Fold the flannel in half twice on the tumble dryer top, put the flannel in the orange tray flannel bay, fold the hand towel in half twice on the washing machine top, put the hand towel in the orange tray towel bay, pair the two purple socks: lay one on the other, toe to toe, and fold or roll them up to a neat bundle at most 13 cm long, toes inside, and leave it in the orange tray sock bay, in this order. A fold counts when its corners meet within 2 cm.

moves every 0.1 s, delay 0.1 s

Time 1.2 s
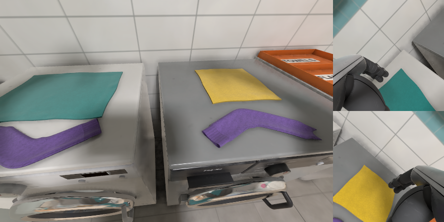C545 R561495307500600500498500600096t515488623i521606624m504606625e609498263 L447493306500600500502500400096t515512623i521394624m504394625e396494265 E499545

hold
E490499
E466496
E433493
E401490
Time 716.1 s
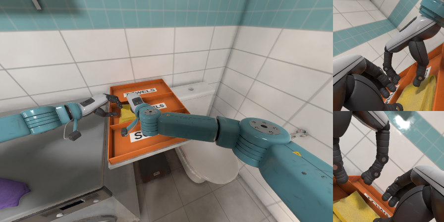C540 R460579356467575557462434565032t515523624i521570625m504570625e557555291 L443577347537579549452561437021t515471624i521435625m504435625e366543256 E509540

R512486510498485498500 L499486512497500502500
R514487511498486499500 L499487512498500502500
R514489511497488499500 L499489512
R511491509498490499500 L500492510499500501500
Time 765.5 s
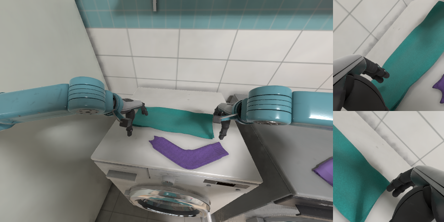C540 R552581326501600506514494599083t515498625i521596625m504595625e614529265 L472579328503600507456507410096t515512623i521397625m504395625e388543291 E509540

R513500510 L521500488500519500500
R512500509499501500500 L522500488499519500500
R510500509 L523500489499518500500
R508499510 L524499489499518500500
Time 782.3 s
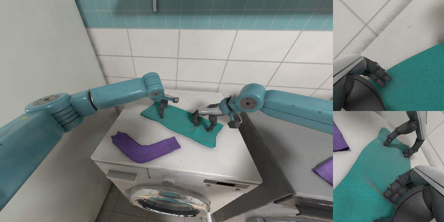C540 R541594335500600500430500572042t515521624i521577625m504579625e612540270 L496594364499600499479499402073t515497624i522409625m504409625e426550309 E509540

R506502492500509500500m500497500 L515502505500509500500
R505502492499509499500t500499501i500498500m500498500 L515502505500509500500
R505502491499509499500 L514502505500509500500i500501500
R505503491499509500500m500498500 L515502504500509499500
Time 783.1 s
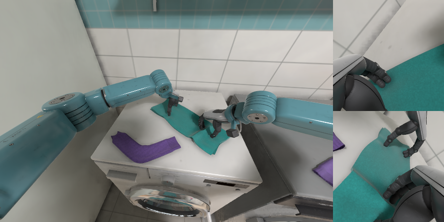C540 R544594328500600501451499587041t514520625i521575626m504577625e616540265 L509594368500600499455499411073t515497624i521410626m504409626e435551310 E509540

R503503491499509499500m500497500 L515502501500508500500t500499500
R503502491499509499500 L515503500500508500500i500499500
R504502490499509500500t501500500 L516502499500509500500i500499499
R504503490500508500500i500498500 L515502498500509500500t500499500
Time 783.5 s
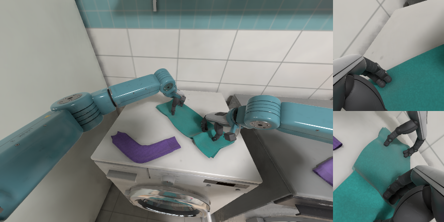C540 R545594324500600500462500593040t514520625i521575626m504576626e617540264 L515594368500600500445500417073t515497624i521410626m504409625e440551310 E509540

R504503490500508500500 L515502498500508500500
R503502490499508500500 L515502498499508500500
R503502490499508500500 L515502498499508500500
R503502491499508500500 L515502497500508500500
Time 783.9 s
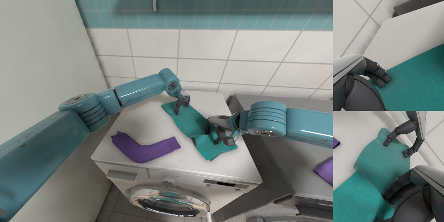C540 R546594320500600500473500596039t515520624i521574626m504575626e618541263 L521594367500600499435499424073t515497624i521409625m504409625e445551310 E509540

R503502491499508500500 L515502497500508500500m499500500
R503502490499508500500 L516502498500507500500
R502502490500508500500 L516502498500508500500
R501503490500508499500 L515502497500508500500
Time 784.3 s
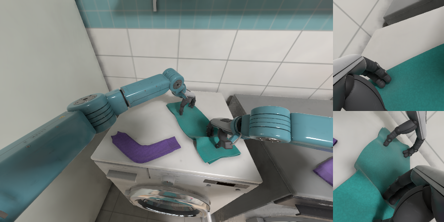C540 R547594317500600500484500599039t515520624i521574626m504575626e618541262 L527594366500600500427500432072t515497624i521409625m504409625e451551309 E509540

R500502491499508499500 L514502497500508500500m500499500
R500502491499508500500 L515502496500508500500
R499502490499508500500 L515502496500508500500m501499500
R499502490499509500500 L515502495500508500500i500499501
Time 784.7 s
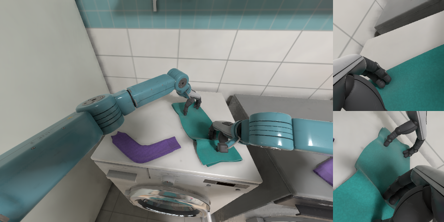C540 R547594313500600500495500600039t515520624i521574626m504575626e617541264 L534594364500600500420500441073t515497624i521409625m504409625e457551308 E509540

R499502491500509500500 L514502494500508500500
R499503491500508500500 L513502493500508500500
R499502490499508500500 L513502493500508500500
R499502489499509500500 L514502493500509500500
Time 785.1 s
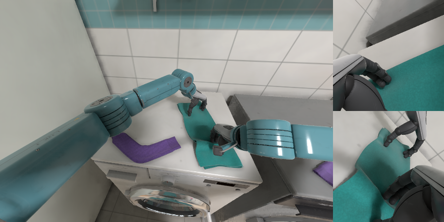C540 R546594309500600500507500600039t515521624i521574626m504575626e615542266 L539594362500600500413500450073t515497624i521409626m504409625e463550306 E509540

R498502489499509500500 L514502493500509501500
R498502489499508500500 L513502491500508501500i499500499
R497502489500508500500 L512502491500508500500
R496502489500508500500 L511502490499508500500m499500500
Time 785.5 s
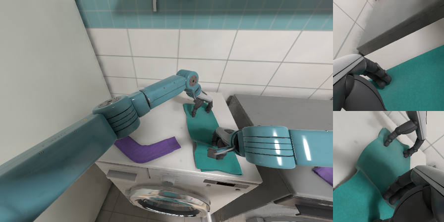C540 R545594305500600500519500598039t515520624i521574626m504575626e613542269 L544594358500600500408500461073t515497624i521410626m505409625e469550304 E509540

R496502490499508500500 L510502490499508500500
R496502490499507500500 L509502490500507500500i500499500
R496502491499507500500 L507502491500506500500
R496502493499505500500 L506502492500505500500i501499500
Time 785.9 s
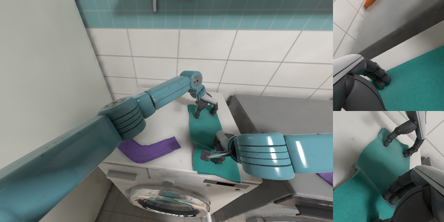C540 R544594301500600500530500595039t515520624i521574626m504575626e609543272 L548594354500600500404500471073t515497624i520410625m504409625e472549302 E509540

R497502495499503500500 L504502495500504501500t501500500m500500501
R499502497500502500500 L502502497
hold
R500502499 L500502500
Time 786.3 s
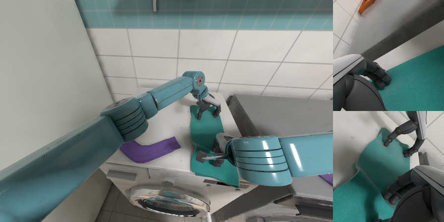C540 R543594300500600501534500594039t515521624i521574626m504575626e607544274 L550594352500600500403500476073t515497624i521409625m504410626e473549302 E509540

Lm501499500
R500502499499500500500
Lt500499500
hold
R499502497
R498502494e497494503 Lt499500500
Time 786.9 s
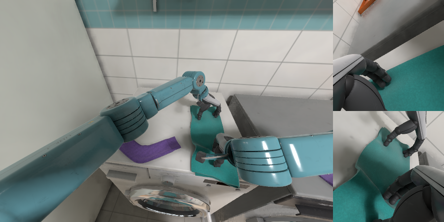C540 R543594299500600500534500594039t515520624i521574626m504575626e607544274 L550594352500600500403500476073t516497624i521409625m505409625e473549302 E509540

R498502493
R498503493e497493503 L499502501500500500500
Lm499499500
hold
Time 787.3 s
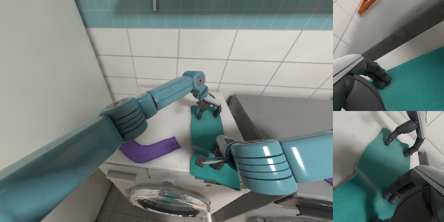C540 R542593297500600501534500594040t515521624i521575626m504576626e606540275 L550593352500600500403500476073t515497624i521409625m505409625e472549302 E509540

hold
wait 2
R499499499e499494500 L500498501t500494500i500506500m500505500
R499494499t500498500i500499500m500499500 L499494501t500488500i500512500m500511500
R500489499t500496500i500502500m500502500e499482499 L499489501t500488500i500512500m500512500e498490502
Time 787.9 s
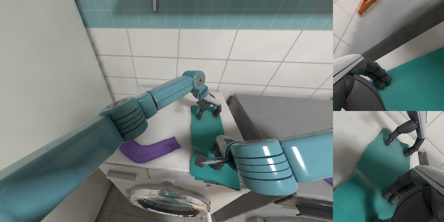C540 R542593297500600500534500594039t515520624i521574626m504575626e606539275 L550593352500600499403500476063t515493624i521415625m504414625e473549302 E509540

R500486501t500496500 L498485501500499500500t500493500i500505500m500502500
R501489502500499500500 L494485501501493499500t501481498i499512499m500506499e479492510
R501494502 L492489500502488497500t500501500i500502500m500502500
Rt500499500 L493495499501490497500t500497500i500504500
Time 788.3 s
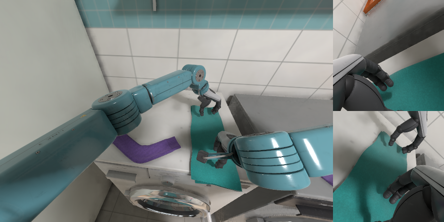C540 R542588297500600500533500594045t515517624i521577626m504577626e606533274 L548587352501600501406502467038t516477624i521427625m505422625e465545306 E509540

R500499501501500499500 Lt499507500i500496500m500501500
Li500497500
R501500500500500500500
Lt500501500
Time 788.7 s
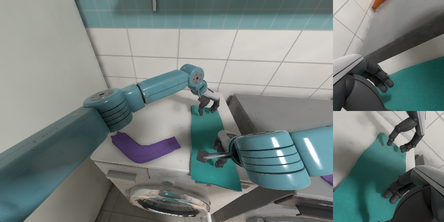C540 R542588298501600501533499594046t515516624i521577626m504577626e606533274 L547586352503600501407503464047t515484624i521423625m505422625e463546306 E509540

hold
hold
B494497500
B484491500
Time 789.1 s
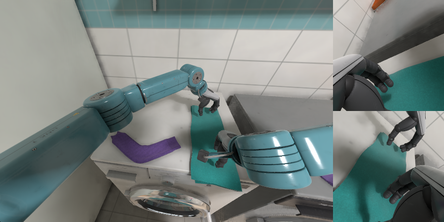C540 R542588297501600500533500594046t515516624i521577626m504577626e607533273 L547587352503600501407503464047t515484624i521422625m505422625e463545306 E509540

B472485500
B462480499
B454476499
R500500499 B449473500
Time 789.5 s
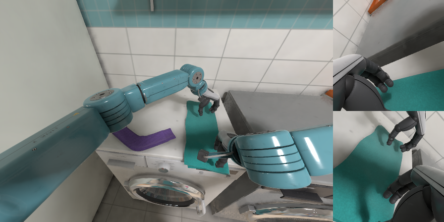C540 R542588298501600500533500594046t515516624i521577626m504577626e606533274 L547587352503600501407503464047t515484624i521422625m505422625e463546306 E509540

B445471500
B445471500
B447472499
B451474499
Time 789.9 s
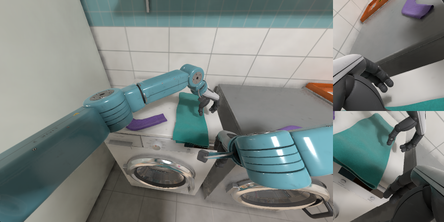C540 R542588298500600500533499594046t515516624i521577626m504577626e606533274 L547586352503600501407503464047t515484624i521422625m505422625e463546306 E509540

B457477500
B466482500
B477488500
B488494500
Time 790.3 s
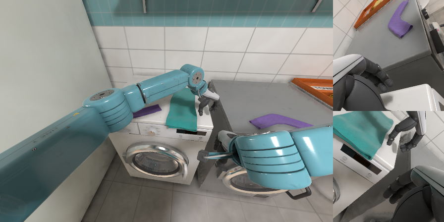C540 R542588298500600501533499594046t515516624i521577626m504577626e606533275 L547586352503600502407503464047t515484624i521422625m505422625e462546307 E509540

hold
hold
hold
hold
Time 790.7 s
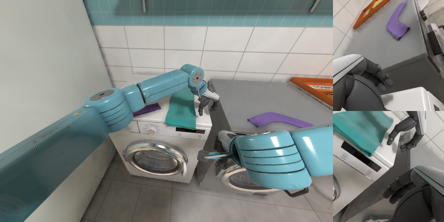C540 R542588297500600500533500594046t515516624i521577626m504577626e606533274 L547587352503600501407503464047t515484624i521422625m505422625e463546306 E509540

hold
hold
hold
R501500502 L496498501500499499500
R501500505501500500500 L492496501500497498500
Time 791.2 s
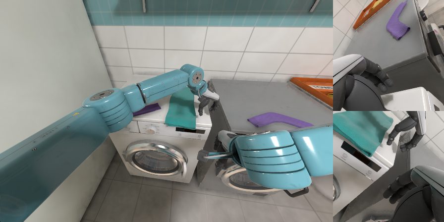C540 R542588298501600500533500594046t515516624i521577626m504577626e606533274 L547586352503600501407503464047t515484624i521422625m505422625e462546307 E509540

R501500508502499501500 L486495502500495497500e476498507
R501500510503499501500 L481494502500494496500
R502499513504498501500 L476493503500493495500
R502499515504498502500 L474492503500492493500
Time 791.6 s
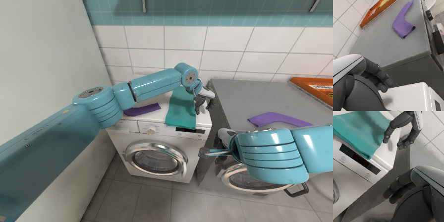C540 R542588301500600503532497595046t515516624i521577626m504577626e608534273 L541584353508600502410508457047t515484624i521422625m505422625e449545309 E509540

R502500515504498502500 L473493501500491493500
R502500515504498502500 L472494499500490493500
R502500515505498502500 L472494498500489493500e461501498
R501499515505498502500 L472495498500489492500
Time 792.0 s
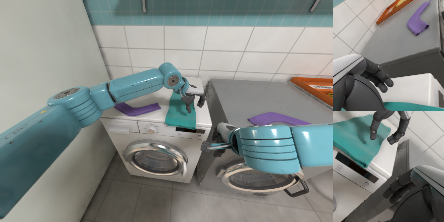C540 R543588308496600509529492595046t515516624i521577626m504577626e611535270 L529581353518598504419517445047t515484624i521422625m505422625e433547310 E509540

R501500514506498502500 L472496498500489491500
R501501514508498502500 L472499497501488491500
R500501513511497502500 L472501495503488491500
R498501511514496502500e505507495 L473501492506488490500
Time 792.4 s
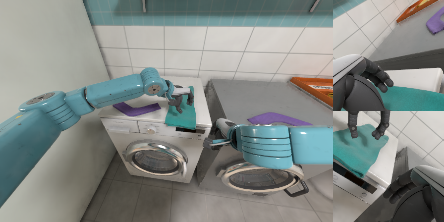C540 R544588315493598519527483595046t515516624i521577626m504577626e613538268 L518579352529595510432528432047t515484624i521422625m505422625e417551306 E509540

R496501510515495502500 L473504490507488489500
R495501510515495502500 L474506488507488489500
R494503510515495502500 L476509486506488490500
R493503509515495502500 L479509484507488490500e479527480
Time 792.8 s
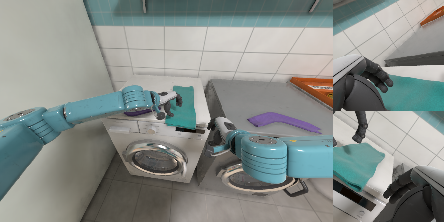C540 R542588320489591539521464591046t515516624i521577626m504577626e614543267 L507581348541588526451545425047t515484624i521422625m505422625e404562298 E509540

R492502507516496502500 L483509484507487490500
R491503505516496502500e497515501 L487510484508488490500
R489504504516495501500 L492511483510490491500
R487506503517494501500 L495513482512493492500
